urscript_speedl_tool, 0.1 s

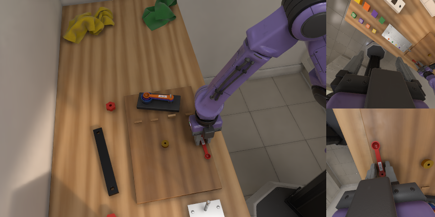R 116 818 435, 1 100 -5, -98 0 -20, 28. L 204 502 -16, 0 100 0, -59 0 81, 94. Base. Camera 848, -2 82 57, 100 2 0

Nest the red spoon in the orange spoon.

speedl(in_tool([0.000, -0.001, 0.003, 0.00, 0.00, 0.00]), a=5) # right
rq_move(179) # right
speedl(in_tool([0.000, 0.000, 0.000, 0.00, 0.00, 0.00]), a=5) # left
rq_move(0) # left
set_base([0.000, 0.000, 0.00])
